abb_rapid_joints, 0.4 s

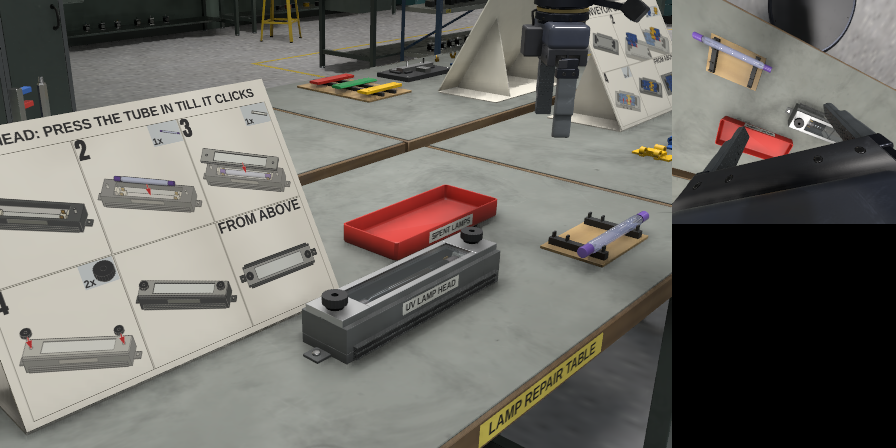R joints 47 19 85 0 76 -47, 340 -295 1074, 0 0 -100, 0 100 0, 110. Torso joints 496. Base. Camera 548 700 1316, 7 -93 -37, -100 -7 0
MoveAbsJ [46.6,18.5,85.2,0.0,76.3,-46.6], vmax, fine, tool0;
g_MoveTo 110.0;
Set_torso [496.4];
Set_base [0.0,0.0,0.0];

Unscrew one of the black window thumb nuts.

MoveAbsJ [45.8,19.5,85.6,0.0,74.9,-31.7], vmax, fine, tool0;
g_MoveTo 66.5;
Set_base [0.0,-0.1,0.0];
